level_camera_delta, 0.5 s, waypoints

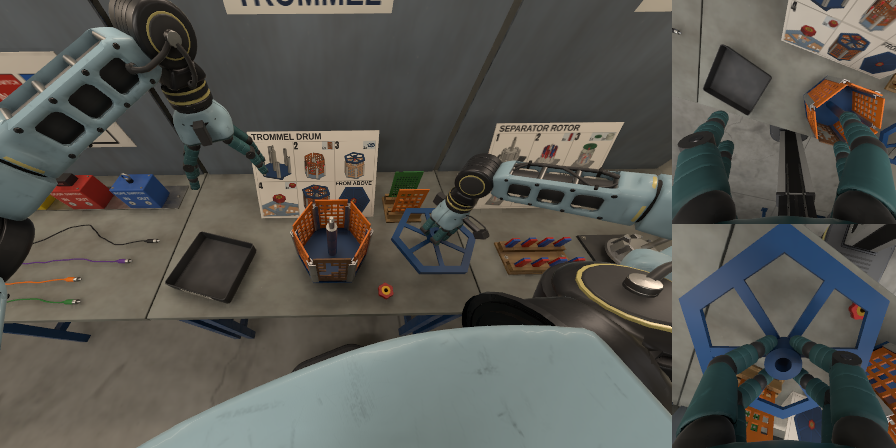R 277 533 319, 0 100 0, -85 0 -52, 11, tips 19 -14 130, 19 14 130, -19 13 130, -19 -15 130. L -217 316 342, 0 100 0, 94 0 33, 112, tips 19 66 131, 19 -66 131, -19 -66 131, -19 66 131. Base. Camera 693, 0 83 55, 100 0 0

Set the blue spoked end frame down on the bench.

R500583500500500500489t498518492i502471483m502471483r502529483 L500500499500500500500 B500500500
